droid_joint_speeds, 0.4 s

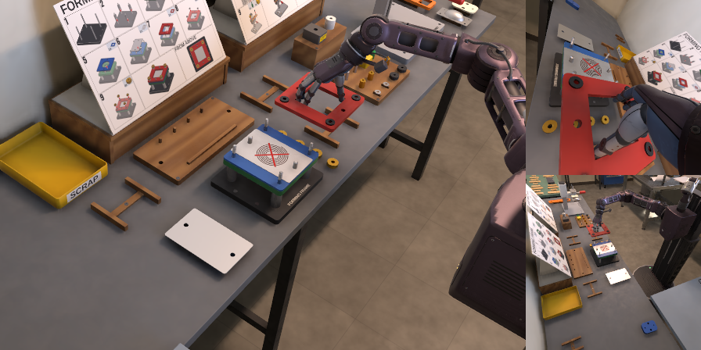R joints 102 53 -103 71 120 -60 -39, 582 -270 150, -3 -1 -100, 65 76 -2, 81, tips 11 -5 104, 18 87 105, 4 100 102, -8 87 102, -15 27 56. Torso joints 568. Base. Camera 71 887 1080, 35 -63 -69, -81 -57 11

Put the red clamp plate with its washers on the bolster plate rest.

[-0.27, 0.10, 0.15, -0.50, 0.15, -0.17, -0.61, 0.00, 0.000, 0.000, 0.000, 0.000, 0.000, 0.000, 0.000, 0.000, 0.000, 0.000, 0.000, 0.000, 0.000, 0.000, 0.000, 0.000, 0.000, 0.000, 0.000]
